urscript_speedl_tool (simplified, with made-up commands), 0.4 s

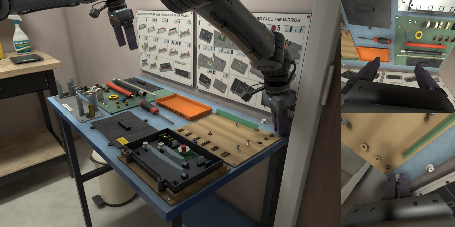R 319 370 682, 22 97 3, -14 0 99, 12. L -164 150 957, 16 98 10, -53 0 85, 94. Base. Camera 385, -1 41 91, 100 3 0

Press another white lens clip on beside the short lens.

right: speedl(in_tool([0.000, -0.009, -0.079, 0.00, 0.00, 0.02]), a=5)
right: rq_move(255)
left: speedl(in_tool([0.000, 0.000, 0.000, 0.00, 0.00, 0.00]), a=5)
left: rq_move(0)
set_base([0.000, 0.000, 0.000])
